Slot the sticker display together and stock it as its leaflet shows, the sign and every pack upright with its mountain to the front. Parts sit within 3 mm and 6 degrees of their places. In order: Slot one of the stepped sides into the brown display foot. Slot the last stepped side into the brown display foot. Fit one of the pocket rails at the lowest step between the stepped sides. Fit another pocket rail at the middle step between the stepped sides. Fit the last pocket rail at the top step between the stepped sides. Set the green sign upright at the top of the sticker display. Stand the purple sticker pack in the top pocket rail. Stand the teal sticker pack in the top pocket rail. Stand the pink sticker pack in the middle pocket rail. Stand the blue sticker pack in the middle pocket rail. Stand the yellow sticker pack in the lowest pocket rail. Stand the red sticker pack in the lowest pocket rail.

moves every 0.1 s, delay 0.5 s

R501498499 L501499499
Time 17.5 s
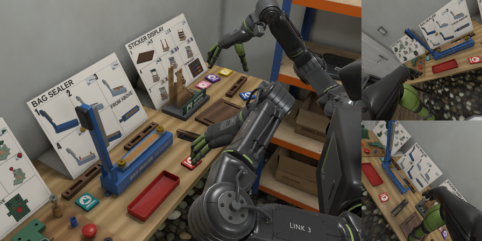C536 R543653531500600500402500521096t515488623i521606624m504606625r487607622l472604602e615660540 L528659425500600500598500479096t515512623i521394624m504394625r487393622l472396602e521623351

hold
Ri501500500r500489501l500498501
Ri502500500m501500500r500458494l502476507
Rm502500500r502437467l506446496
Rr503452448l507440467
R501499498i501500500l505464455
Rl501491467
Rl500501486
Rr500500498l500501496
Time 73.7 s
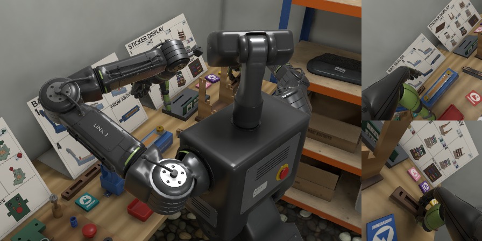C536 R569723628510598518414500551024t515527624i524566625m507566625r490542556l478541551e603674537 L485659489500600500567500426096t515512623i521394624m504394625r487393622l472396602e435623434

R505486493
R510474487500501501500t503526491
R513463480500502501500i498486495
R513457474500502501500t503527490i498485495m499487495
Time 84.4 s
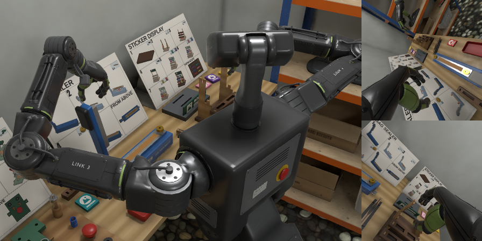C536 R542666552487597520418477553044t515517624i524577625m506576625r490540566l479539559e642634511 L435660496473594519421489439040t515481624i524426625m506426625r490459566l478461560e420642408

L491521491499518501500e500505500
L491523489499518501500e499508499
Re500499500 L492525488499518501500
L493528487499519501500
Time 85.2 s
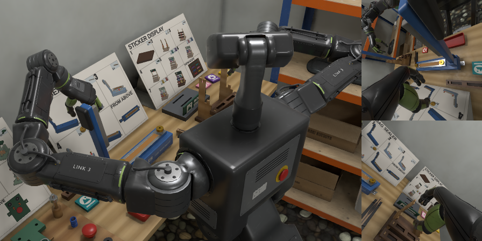C536 R542666552487597520418478553044t515517624i524577625m506576625r490540566l479539559e642634511 L427675491481594528402484490040t515481624i524426625m506426625r490459566l478461560e420649410

L495541484500518499500
L497541484501517498500
L497543485500515498500
L498537490500510499500
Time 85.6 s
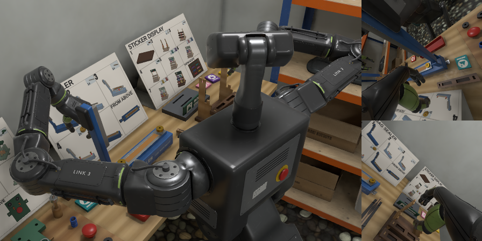C536 R542666552487597520418477553044t515517624i524577625m506576625r490540566l479539559e642634511 L425689486490594532403483518040t515481624i524426625m506426625r490459566l478461560e420656409

L500527496500505500500
L500515498
hold
L500499499
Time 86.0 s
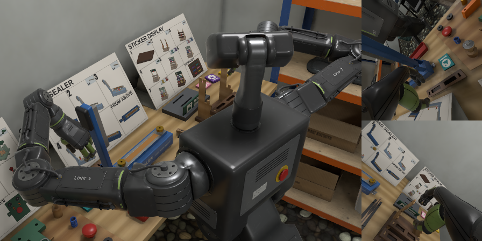C536 R542666552487597521418477553044t515517624i524577625m506576625r490540566l479539559e642634511 L423707480501594534411485544040t515481624i524426625m506426625r490459566l478461560e420663407

hold
hold
hold
hold
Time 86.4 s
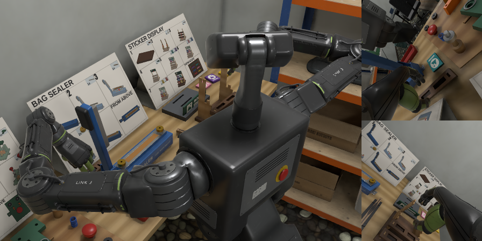C536 R541666552487597520418477553044t515517624i524577625m506576625r490540566l479539559e642634511 L423720477505594533416486552040t515481624i524426625m506426625r490459566l478461560e421669407

L500498499
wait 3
L501510499e501501500
L501520499500500499500e502505502
L501523500
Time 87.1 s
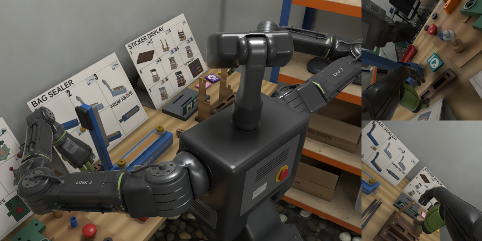C536 R542666552487597520418477553044t515517624i524577625m506576625r490540566l479539559e642634511 L422720477505594533416486552040t515481624i524426625m506426625r490459566l478461560e421669407

L500521501
L500512500
L501503499
hold
Li500499500
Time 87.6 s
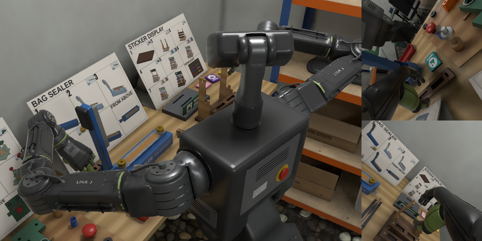C536 R542666552486597521418477553044t515517624i524577625m506576625r490540566l479539559e642634511 L423724477505594533416487552040t515481624i524426625m506426625r490459566l478461560e422670407

Lt500493500i500505500m500506500
Lt500496500i500502500m500502500
Lt501483497i499508499m500507498r500500498l501500498
Lt503470490i499515496m500514495r500500497l501500497
